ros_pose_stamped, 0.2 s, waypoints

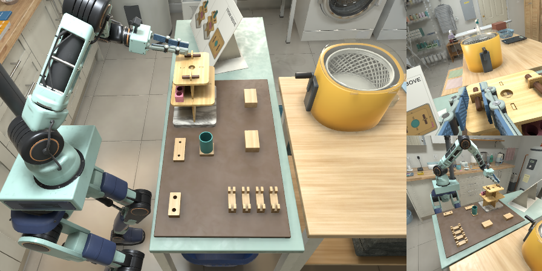R 379 450 263, 96 0 -28, 0 -100 0, 24. Base. Camera 515 -478 953, -6 61 -79, 100 3 -5
pose: {position: {x: 0.3793, y: 0.4500, z: 0.2635}, orientation: {x: 0.799, y: 0.001, z: 0.601, w: 0.001}}
gripper: {position: 0.0240}
base: {forward: 0.0000, left: 0.0000, turn_left: 0.000}

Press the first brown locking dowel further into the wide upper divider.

pose: {position: {x: 0.3795, y: 0.4499, z: 0.2636}, orientation: {x: 0.799, y: 0.001, z: 0.601, w: 0.000}}
base: {forward: -0.0001, left: 0.0001, turn_left: 0.000}
